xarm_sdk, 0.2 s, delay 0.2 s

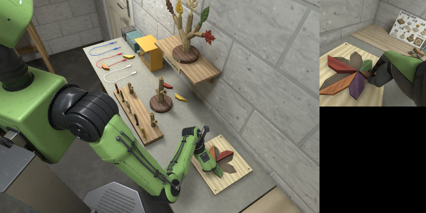R 318 -507 41, 18 -13 -97, -62 -78 -1, 4, tips 15 34 124, 15 60 126, 7 45 63, -10 43 55. Base. Camera -156 -438 986, 60 24 -77, 37 -93 0
arm.set_servo_cartesian([317.6, -507.2, 41.2, -179.4, -13.0, -38.6])
arm.set_gripper_position(33)
arm.move_thumb(15.3, 33.8, 124.3)
arm.move_index(15.4, 60.4, 125.7)
arm.move_middle(6.7, 44.9, 62.8)
arm.move_ring(-10.0, 43.1, 55.4)
base.move(0.0, 0.0, 0.0)

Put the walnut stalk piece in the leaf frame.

arm.set_servo_cartesian([318.2, -506.1, 39.0, -179.3, -13.0, -38.6])
arm.set_gripper_position(0)
arm.move_thumb(16.7, 45.6, 120.3)
arm.move_index(16.9, 48.0, 121.8)
arm.move_middle(6.6, 45.0, 62.9)
arm.move_ring(-9.9, 43.2, 55.4)
base.move(0.3, 0.0, 0.0)
